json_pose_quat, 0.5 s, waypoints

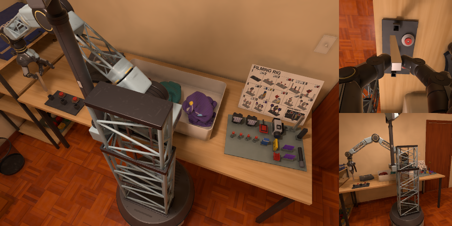R 148 809 249, 0 -2 -100, 100 -2 0, 10, tips 0 -18 174, 30 94 176, 0 15 177, -30 95 176. Base. Camera -507 -310 1181, 57 22 -79, 36 -93 0
{"arm": {"position": [0.148, 0.809, 0.249], "rotation": [0.006, 0.713, 0.701, -0.005], "gripper": 0.010, "thumb": [0.000, -0.018, 0.174], "index": [0.030, 0.094, 0.176], "middle": [0.000, 0.015, 0.177], "ring": [-0.030, 0.095, 0.176]}, "base": [0.000, 0.000, 0.000]}

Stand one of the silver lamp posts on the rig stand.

{"arm": {"position": [0.151, 0.808, 0.208], "rotation": [0.001, 0.715, 0.699, -0.002], "gripper": 0.000, "thumb": [0.000, -0.006, 0.169], "middle": [0.000, -0.005, 0.168], "ring": [-0.030, 0.095, 0.177]}, "base": [0.000, 0.000, 0.001]}
